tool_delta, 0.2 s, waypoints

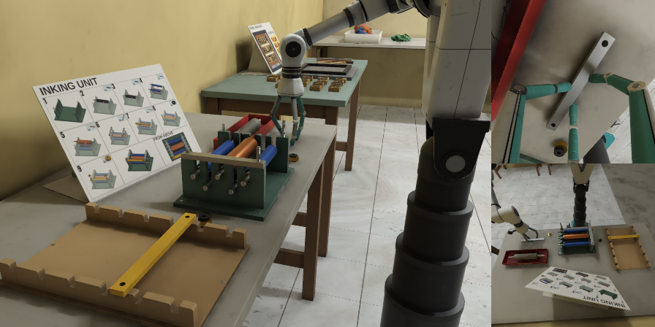R 140 436 1324, 0 100 0, 95 0 -33, 39, tips 0 -10 197, 30 17 201, -30 18 201. Camera 457, 0 37 93, 100 0 0

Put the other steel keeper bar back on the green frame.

R500499483499501500486t500518493i491484497m509484497
